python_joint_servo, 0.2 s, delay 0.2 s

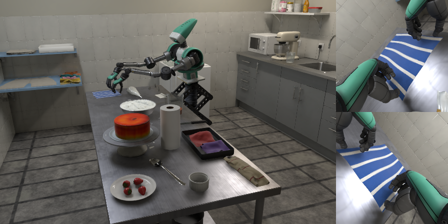R joints 75 8 -40 39 46 -59 -10, 740 -102 876, 3 1 -100, 90 43 3, 32, tips 15 24 124, 21 70 126, 4 70 125, -12 71 122, -27 73 109. L joints 74 11 -49 49 44 -59 7, 726 77 877, 3 -1 -100, -94 35 -3, 32, tips 15 -23 125, 21 -70 125, 4 -71 125, -12 -71 121, -28 -73 109. Torso joints 230. Base. Camera 1143 2637 1594, -31 -89 -34, -94 33 -1
right.servo_j([1.304, 0.139, -0.699, 0.685, 0.797, -1.021, -0.172])
right.gripper.move(0.032)
right.move_thumb(0.015, 0.024, 0.124)
right.move_index(0.021, 0.070, 0.126)
right.move_middle(0.004, 0.070, 0.125)
right.move_ring(-0.012, 0.071, 0.122)
right.move_little(-0.027, 0.073, 0.109)
left.servo_j([1.285, 0.190, -0.862, 0.852, 0.776, -1.031, 0.116])
left.gripper.move(0.032)
left.move_thumb(0.015, -0.023, 0.125)
left.move_index(0.021, -0.070, 0.125)
left.move_middle(0.004, -0.071, 0.125)
left.move_ring(-0.012, -0.071, 0.121)
left.move_little(-0.028, -0.073, 0.109)
torso.move(0.230)
base.move(0.000, 0.000, 0.000)

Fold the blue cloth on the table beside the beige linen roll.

right.servo_j([1.294, 0.119, -0.698, 0.629, 0.796, -0.971, -0.199])
right.move_thumb(0.015, 0.023, 0.124)
right.move_index(0.021, 0.071, 0.125)
left.servo_j([1.266, 0.175, -0.866, 0.817, 0.766, -0.988, 0.106])
